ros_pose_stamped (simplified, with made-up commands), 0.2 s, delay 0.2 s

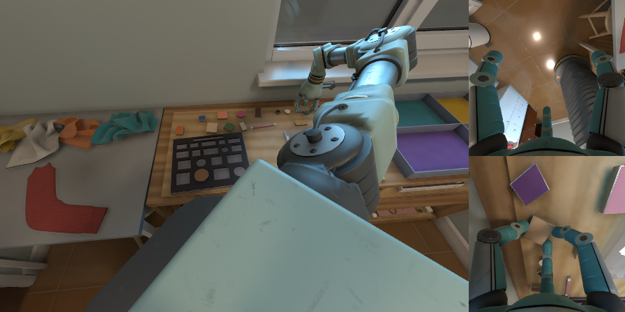R 208 -772 27, 0 0 -100, -26 97 0, 34, tips 0 -41 147, 15 9 147, -14 9 147. L 426 510 343, -1 0 -100, 70 -71 0, 142, tips 0 82 147, 71 -41 147, -71 -41 147. Base. Head -53 55. Camera 67 -58 599, 34 -45 -82, -80 -60 0
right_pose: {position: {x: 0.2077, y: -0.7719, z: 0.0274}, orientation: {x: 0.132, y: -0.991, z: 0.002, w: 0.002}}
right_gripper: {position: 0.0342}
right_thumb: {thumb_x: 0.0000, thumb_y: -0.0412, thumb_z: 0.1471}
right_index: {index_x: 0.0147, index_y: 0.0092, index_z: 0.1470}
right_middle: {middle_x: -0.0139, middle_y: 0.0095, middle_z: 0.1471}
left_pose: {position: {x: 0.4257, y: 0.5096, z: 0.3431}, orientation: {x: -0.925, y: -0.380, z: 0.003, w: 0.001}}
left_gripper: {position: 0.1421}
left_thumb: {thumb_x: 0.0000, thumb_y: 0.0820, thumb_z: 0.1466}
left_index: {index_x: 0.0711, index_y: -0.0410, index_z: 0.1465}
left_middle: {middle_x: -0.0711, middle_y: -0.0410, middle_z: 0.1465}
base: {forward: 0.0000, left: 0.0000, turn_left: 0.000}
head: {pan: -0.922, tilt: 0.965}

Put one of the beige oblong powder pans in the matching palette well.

right_pose: {position: {x: 0.2077, y: -0.7721, z: 0.0273}, orientation: {x: 0.132, y: -0.991, z: 0.002, w: 0.002}}
right_gripper: {position: 0.0160}
right_thumb: {thumb_x: 0.0000, thumb_y: -0.0293, thumb_z: 0.1436}
right_index: {index_x: 0.0125, index_y: 0.0034, index_z: 0.1437}
right_middle: {middle_x: -0.0133, middle_y: 0.0025, middle_z: 0.1439}
left_pose: {position: {x: 0.4257, y: 0.5095, z: 0.3431}, orientation: {x: -0.925, y: -0.379, z: 0.003, w: 0.000}}
base: {forward: 0.0001, left: -0.0001, turn_left: 0.000}
